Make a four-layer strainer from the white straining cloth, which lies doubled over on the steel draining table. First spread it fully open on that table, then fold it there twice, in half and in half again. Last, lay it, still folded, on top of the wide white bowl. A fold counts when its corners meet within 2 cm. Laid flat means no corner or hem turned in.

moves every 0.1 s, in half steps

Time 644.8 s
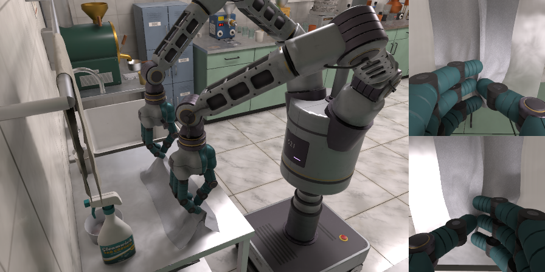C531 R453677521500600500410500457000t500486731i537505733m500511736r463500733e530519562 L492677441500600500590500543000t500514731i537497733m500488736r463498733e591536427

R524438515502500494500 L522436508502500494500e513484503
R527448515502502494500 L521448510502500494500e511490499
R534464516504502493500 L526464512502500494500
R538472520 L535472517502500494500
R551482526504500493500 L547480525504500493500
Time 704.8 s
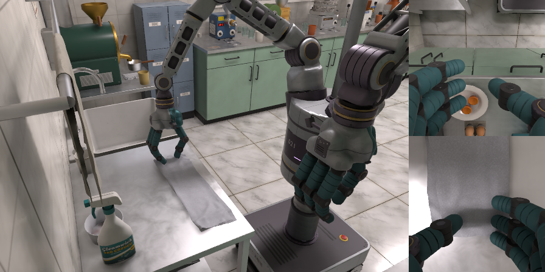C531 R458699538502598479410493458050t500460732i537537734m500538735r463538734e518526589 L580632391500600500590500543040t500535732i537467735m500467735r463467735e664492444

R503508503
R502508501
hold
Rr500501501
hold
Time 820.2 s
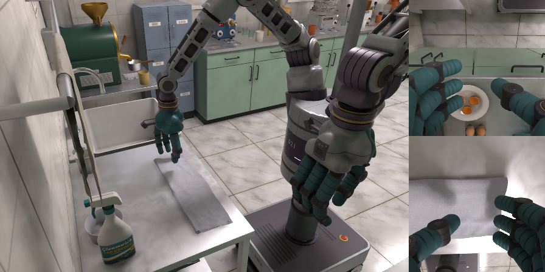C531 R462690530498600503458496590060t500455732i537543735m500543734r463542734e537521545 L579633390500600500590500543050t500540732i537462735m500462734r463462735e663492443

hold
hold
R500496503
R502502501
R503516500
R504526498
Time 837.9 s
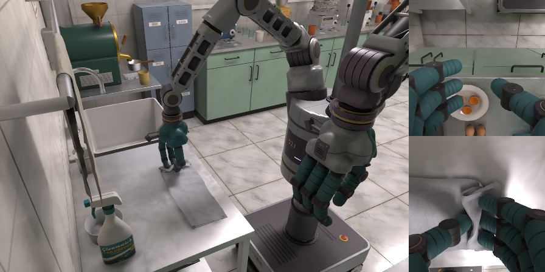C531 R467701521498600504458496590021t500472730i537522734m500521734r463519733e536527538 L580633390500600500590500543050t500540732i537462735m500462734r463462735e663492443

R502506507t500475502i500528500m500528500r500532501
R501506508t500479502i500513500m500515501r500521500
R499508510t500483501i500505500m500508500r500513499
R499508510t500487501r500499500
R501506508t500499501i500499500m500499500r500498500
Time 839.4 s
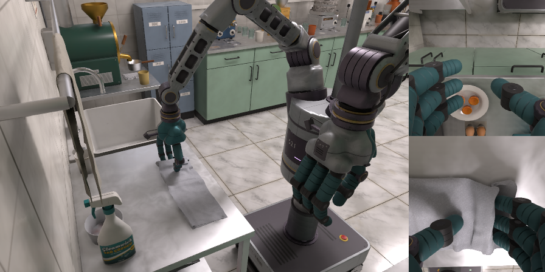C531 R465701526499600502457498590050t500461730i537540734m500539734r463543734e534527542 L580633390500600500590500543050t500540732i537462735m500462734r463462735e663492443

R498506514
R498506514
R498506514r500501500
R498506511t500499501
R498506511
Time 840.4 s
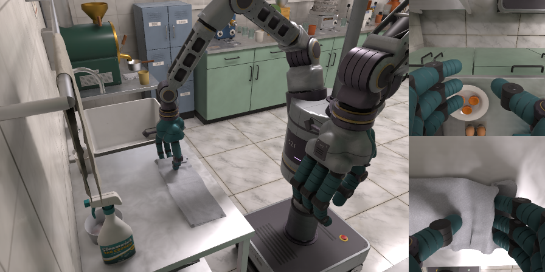C531 R463701530499600502457498590051t500459731i537540734m500539734r463543734e532527545 L579633390500600500590500543050t500540732i537462735m500462734r463462735e663492443

R489506531
R489506531
R489506531
R491506529
R492506525
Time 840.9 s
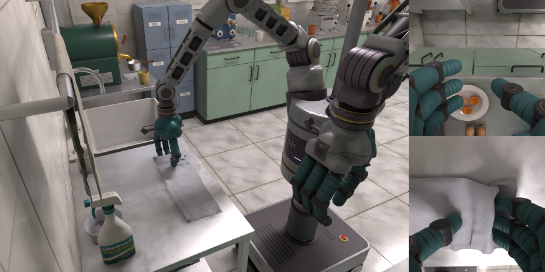C531 R460701536499600502457498590051t500459731i537540734m500539734r463543734e530527549 L580633390500600500590500543050t500540732i537462735m500462734r463462735e663492443

R497506516
hold
hold
L465510531500486500500t500497500i500503500m500503500r500503500
L431522562500470500500t500495500i500508500m500508500r500506500e468522467
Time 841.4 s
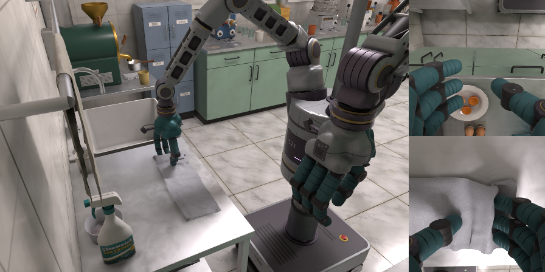C531 R460701537499600502458498591052t500459731i537540734m500539734r463543734e529527550 L577634392500600501589500546049t500540732i537463735m500462734r463463735e662493443

L412530577498464499500i500505500m500510500e455526461
R500506506 L413532576497464500500t500495500i500505500m500505500r500506500e448526465
L416532573499464502500t500495500i500504500m500504500r500505500
R500506506 L419534572500464503500t500499500i500501500m500500501r500501500
L420536571502464504500t500497499i500501499m500503499r500502499
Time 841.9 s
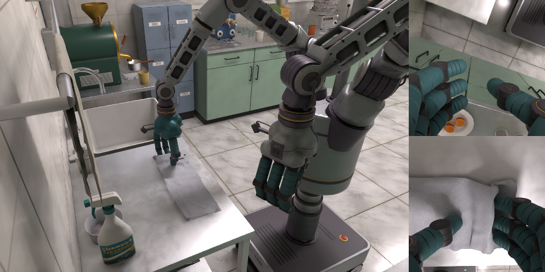C531 R460701537499600502457498590051t500459731i537540734m500539734r463543734e530527550 L555643410502600499568499574033t500533732i537470735m500471735r463471735e648499434

L424538569502464504500t500498500i500502500m500501500r500502500
L425540568499464504500i500502500m500502500r500502500
L427540566499464504500t500495498i500503499m500503499r500503499
L427540566499464504500t500499500i500501500m500501500r500501500e427532487
L429542563499466504500m500499500r500499500
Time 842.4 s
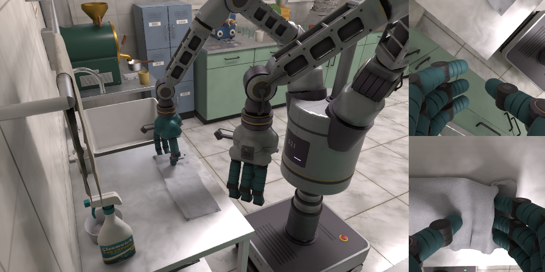C531 R460701537499600502457498590051t500459731i537540734m500539734r463543734e530527550 L535655428502600500539499592027t500529731i537473734m500474734r463473734e628506431

L431544562499466504500r500499501
L432544560500464506500
L435544560500464506500
L436546558499464504500
L436548558499464504500
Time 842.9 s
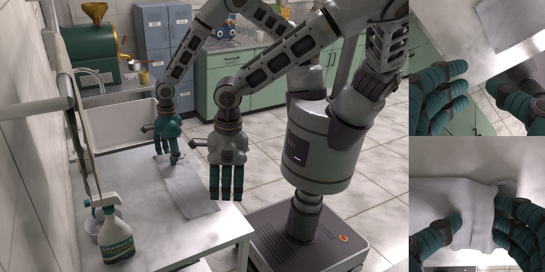C531 R460701537499600502457498590051t500459731i537540734m500539734r463543734e530527550 L518668443502600500506500600030t500530731i537472734m500472734r463472735e607515434

L437548557499462504500e422540520
L440550554499462504500e425542522
L440552554499462504500e425540528
L441556552499464504500e427542532
L447556549499466504500e430542532
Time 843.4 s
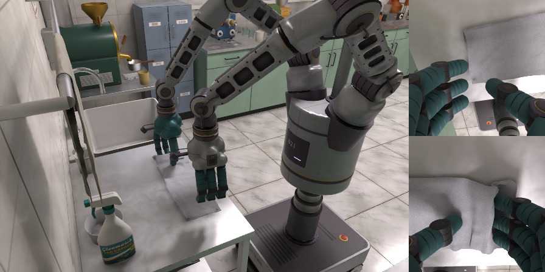C531 R460701537499600502457498590051t500459731i537540734m500539734r463543734e530527550 L501682458502600500471500596030t500530731i537472734m500472734r463472735e586525441

L460556540499474504500e442540527
L471552530499482504500e455536522
L484548521e465534512
L492542512
L496534505500500506500
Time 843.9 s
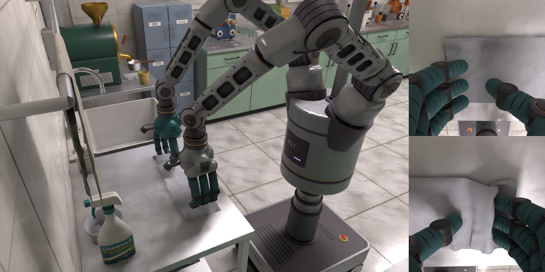C531 R459701537499600502457498590051t500459731i537540734m500539734r463543734e530527550 L494697466502600500458501591030t500530731i537472734m500472734r463472735e575534447

L502530501
L503522500
L503514500
L503508500
hold
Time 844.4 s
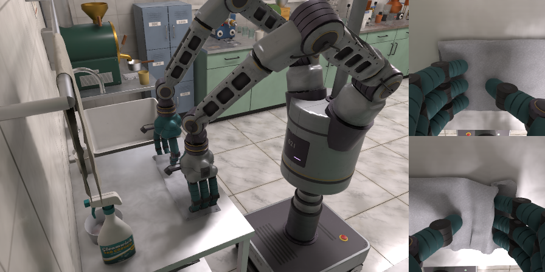C531 R459701537499600502458498591051t500459731i537540734m500539734r463543734e530527549 L494701466500600500458500591029t500530731i537473734m500472734r463473734e573536447

L504508498t500501501
L504508495
L508508491r500499500
L510508485i500499501
L513508479
L515508476t500500501m500499501
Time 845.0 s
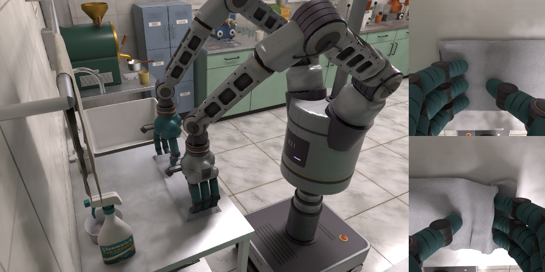C531 R459701537499600502458498591051t500459731i537540734m500539734r463543734e530527550 L495701464499600501458499591030t500531732i537473734m500473734r463473734e574536445

L518508470r500498501
L520510465e504512483
L523510459t500496500r500498501e506512481
Rt500501500 L524510457t500494499e506512484
L520510467t500491498i500498500e498512493
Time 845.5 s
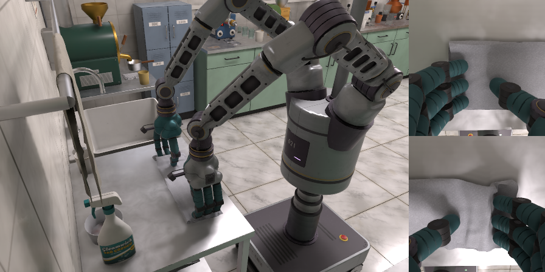C531 R460701537499600501457499590057t500454732i537540734m500539734r463543734e530527550 L497701458498600502458497591037t500538734i537473735m500473735r463472735e578536440

Lt500488497i500499500e490512502
Lt500488497
Lt500488497m500497501r500497501
Lt500488496
Lt500490497
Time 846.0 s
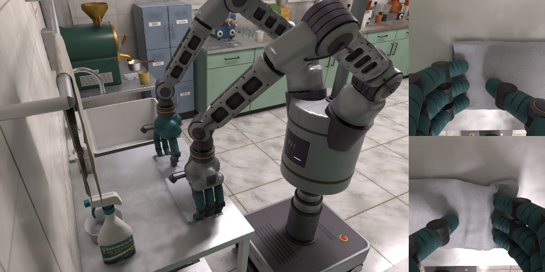C531 R460701537499600501457499590058t500453732i537540734m500539734r463543734e529527550 L498701456499600502458498591026t500529732i537474734m500475734r463474734e579536440

L508508494m500495501r500496501
Lt500498499i500496501r500494501
Lt500504501m500493502r500493502
Rt500504499i500501500m500502500r500502500 L507506495498500499500t500506501i500495501m500493502
R498508511t500498500i500507501m500508501r500506501 Lt500507502i500494502m500492502r500493503
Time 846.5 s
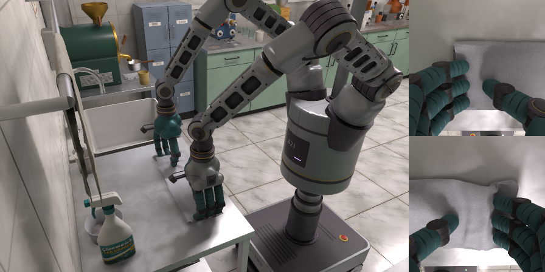C531 R460701537499600501457499590058t500453732i537540734m500539734r463543734e529527550 L499701456499600500458500591022t500525730i537474734m500475734r463474733e578535441

R497508513t500490500i500515501m500516501r500512501 Lt500507502
R497508516t500488500i500516500m500517500r500513500 Lm500492503r500492503
R497508513t500489500i500513500m500512500r500512500 Lt500506502i500495502
R498506511t500491500i500509499r500510500 Lt500506502i500495502
R499506510i500506499m500503500r500507500 Lt500506502r500492503
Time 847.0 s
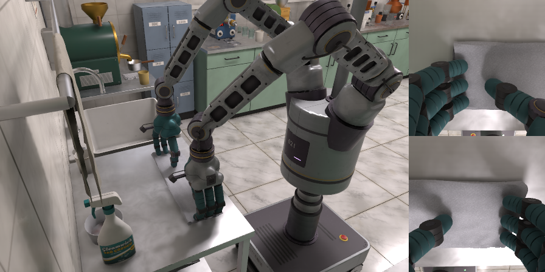C531 R459701539499600501458498591087t500440732i537557735m500555734r463558735e529527551 L499701456500600500458500591029t500529731i537472735m500472735r463473734e578535441

R499506510t500495500i500505499m500504500r500502500 Lt500506502
R499506510i500503500r500498500
R499506510t500502500i500500501m500499500r500499500 Lr500493502
R501506508t500507500i500496501m500497500r500497500 L507510495
Rt500512500i500494500m500495500r500496500
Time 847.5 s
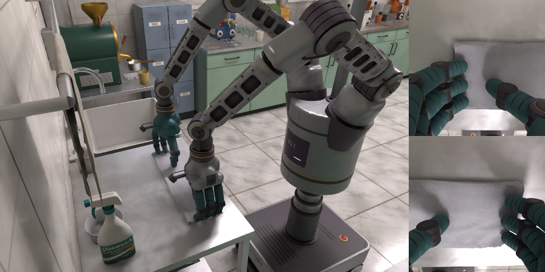C531 R458701541499600501457498590091t500436731i537559734m500555734r463559735e528527552 L499701456500600500458500591031t500530732i537472735m500472735r463472735e578535441

Rt500513500
Rt500512499i500496500m500497500r500497500 Lm500495502
Rt500509499m500498500
Rt500507500
Rt500505500
Rt500504500
Rt500504500m500501500
R500506506t500503500i500501500r500501500 L505508497
